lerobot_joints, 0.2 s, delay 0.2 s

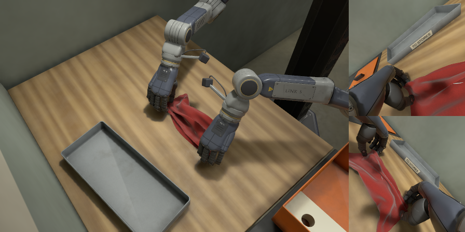R joints 19 46 -47 71 32 -66 2, 627 -90 839, 2 2 -100, 91 42 3, 28, tips 15 25 124, 21 68 125, 4 67 125, -12 68 122, -28 69 109. L joints 24 57 -71 72 22 -74 57, 630 130 837, 0 0 -100, -98 -22 0, 30, tips 15 -24 124, 21 -69 125, 4 -69 125, -13 -68 121, -27 -68 109. Torso joints 554. Base. Camera 927 405 1574, -32 -49 -81, -80 60 -5
{"right_j1.pos": 19.1, "right_j2.pos": 45.8, "right_j3.pos": -46.8, "right_j4.pos": 71.5, "right_j5.pos": 31.6, "right_j6.pos": -65.5, "right_j7.pos": 1.9, "right_grip.pos": 29, "right_thumb_x.pos": 15.4, "right_thumb_y.pos": 24.8, "right_thumb_z.pos": 124.4, "right_index_x.pos": 20.9, "right_index_y.pos": 68.1, "right_index_z.pos": 125.2, "right_middle_x.pos": 4.1, "right_middle_y.pos": 67.3, "right_middle_z.pos": 125.1, "right_ring_x.pos": -12.4, "right_ring_y.pos": 67.8, "right_ring_z.pos": 121.6, "right_little_x.pos": -27.7, "right_little_y.pos": 69.4, "right_little_z.pos": 109.1, "left_j1.pos": 23.8, "left_j2.pos": 57.1, "left_j3.pos": -71.2, "left_j4.pos": 72.4, "left_j5.pos": 22.2, "left_j6.pos": -73.7, "left_j7.pos": 56.9, "left_grip.pos": 31, "left_thumb_x.pos": 15.1, "left_thumb_y.pos": -24.0, "left_thumb_z.pos": 124.1, "left_index_x.pos": 21.0, "left_index_y.pos": -68.5, "left_index_z.pos": 125.1, "left_middle_x.pos": 3.8, "left_middle_y.pos": -68.9, "left_middle_z.pos": 124.9, "left_ring_x.pos": -12.9, "left_ring_y.pos": -67.8, "left_ring_z.pos": 121.4, "left_little_x.pos": -27.3, "left_little_y.pos": -67.9, "left_little_z.pos": 108.9, "t1.pos": 553.6, "forward.pos": 0.0, "left.pos": 0.0, "turn_left.pos": 0.0}

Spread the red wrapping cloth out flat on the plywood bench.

{"right_j1.pos": 19.0, "right_j2.pos": 45.9, "right_j3.pos": -46.8, "right_j4.pos": 71.6, "right_j5.pos": 31.5, "right_j6.pos": -65.6, "right_j7.pos": 2.1, "right_grip.pos": 14, "right_thumb_x.pos": 15.4, "right_thumb_y.pos": 32.0, "right_thumb_z.pos": 124.4, "right_index_x.pos": 20.9, "right_index_y.pos": 60.0, "right_index_z.pos": 125.3, "right_middle_x.pos": 4.1, "right_middle_y.pos": 59.1, "right_middle_z.pos": 125.2, "right_ring_x.pos": -12.4, "right_ring_y.pos": 59.7, "right_ring_z.pos": 121.7, "right_little_x.pos": -27.8, "right_little_y.pos": 61.2, "right_little_z.pos": 109.1, "left_j1.pos": 24.1, "left_j2.pos": 56.7, "left_j3.pos": -71.4, "left_j4.pos": 73.4, "left_j5.pos": 21.9, "left_j6.pos": -74.2, "left_j7.pos": 57.2, "left_grip.pos": 19, "left_thumb_x.pos": 15.1, "left_thumb_y.pos": -30.0, "left_thumb_z.pos": 124.2, "left_index_x.pos": 21.0, "left_index_y.pos": -62.0, "left_index_z.pos": 125.1, "left_middle_x.pos": 3.8, "left_middle_y.pos": -62.4, "left_middle_z.pos": 124.9, "left_ring_x.pos": -12.9, "left_ring_y.pos": -59.7, "left_ring_z.pos": 121.5, "left_little_x.pos": -27.6, "left_little_y.pos": -60.5, "left_little_z.pos": 108.9, "t1.pos": 553.6, "forward.pos": 0.0, "left.pos": 0.0, "turn_left.pos": 0.0}
